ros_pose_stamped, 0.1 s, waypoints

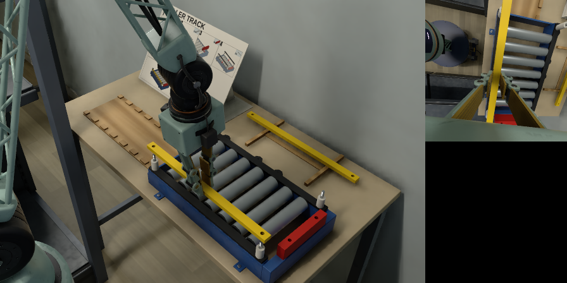R 492 -84 162, 12 0 -99, 99 0 12, 21. Camera -42 -694 990, 52 55 -65, 73 -68 0
pose: {position: {x: 0.4921, y: -0.0840, z: 0.1623}, orientation: {x: 0.707, y: 0.705, z: 0.041, w: 0.042}}
gripper: {position: 0.0214}

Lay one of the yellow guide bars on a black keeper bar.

pose: {position: {x: 0.4897, y: -0.0837, z: 0.1539}, orientation: {x: 0.706, y: 0.706, z: 0.037, w: 0.038}}
gripper: {position: 0.0119}
